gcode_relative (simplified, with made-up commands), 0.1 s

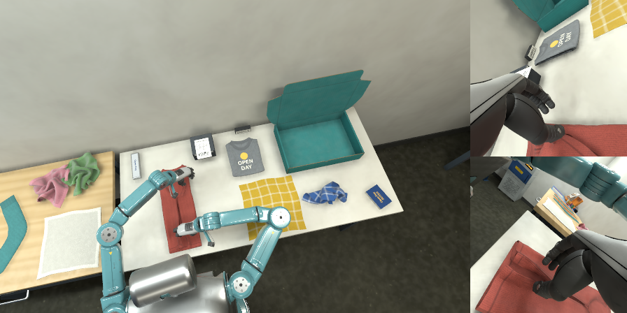R 417 -32 68, 3 21 -98, 16 96 21, 32, tips 15 23 124, 21 70 126, 4 71 125. L 679 -75 66, 0 0 -100, -61 79 0, 33, tips 15 -23 124, 21 -71 125, 4 -71 125. Base. Camera 153 -278 1344, 43 -4 -90, -21 -98 -5

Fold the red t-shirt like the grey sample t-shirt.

T1 G91 G1 X1.9 Y-0.6 Z2.2 A-1.0 B-0.2 C-0.8 S32.9
T2 G91 G1 X0.2 Y0.2 Z2.8 A0.0 B0.1 C0.4 S32.7
